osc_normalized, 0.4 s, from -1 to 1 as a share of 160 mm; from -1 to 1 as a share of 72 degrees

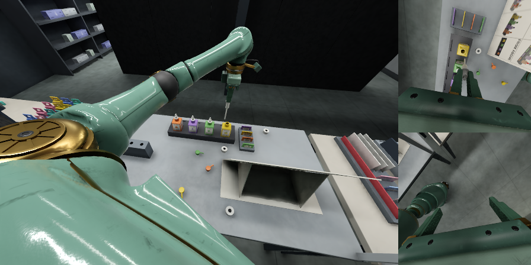R 200 -584 439, 0 0 -100, 0 -100 0, 110. L 581 267 291, -2 0 -100, -86 -51 1, 12. Base. Head 39 49. Camera 106 49 636, 51 42 -75, 63 -77 0

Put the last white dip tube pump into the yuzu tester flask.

[0.000, 0.000, 0.000, 0.000, 0.000, 0.000, -1.00, 0.093, -0.066, -0.151, -0.003, 0.003, -0.004, 1.00, 0.000, 0.000, 0.000, 0.000, 0.000]
